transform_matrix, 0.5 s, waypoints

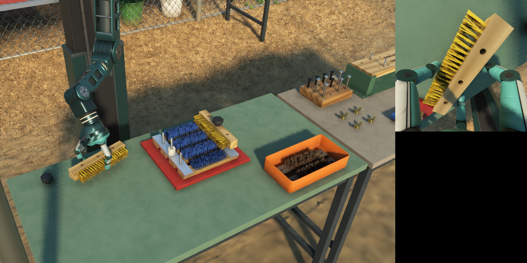R 353 -221 59, 0 0 -100, -98 -20 0, 75, tips 0 -51 152, 37 22 152, -37 22 152. Base. Camera 1438 -613 1044, -63 48 -61, 58 81 4
matrix: 0.200 -0.980 -0.002 0.353 -0.980 -0.200 0.001 -0.221 -0.001 0.002 -1.000 0.059; gripper: 0.075; thumb: 0.000 -0.051 0.152; index: 0.037 0.022 0.152; middle: -0.037 0.022 0.152
base: 0.000 0.000 0.000

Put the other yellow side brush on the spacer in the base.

matrix: 0.519 -0.855 0.003 0.380 -0.855 -0.519 0.000 -0.157 0.001 -0.002 -1.000 0.127; gripper: 0.061; thumb: 0.000 -0.035 0.150; index: 0.032 0.012 0.151; middle: -0.032 0.012 0.150
